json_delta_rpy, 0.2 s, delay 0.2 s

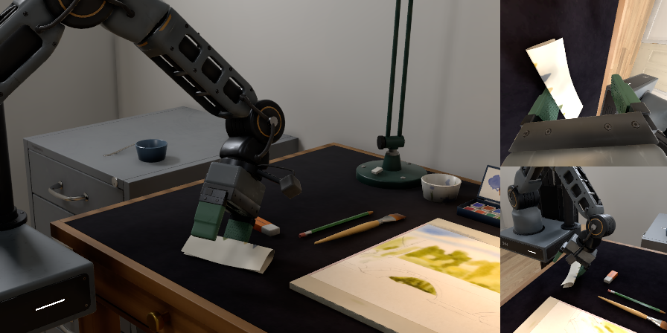R 254 367 41, 18 -55 -81, 25 -78 58, 84. Camera 1074 -326 500, -70 64 -31, 68 74 0

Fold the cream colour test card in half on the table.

{"arm": {"position": {"x": -3.1, "y": 10.2, "z": 3.7}, "grip": 1.00}}
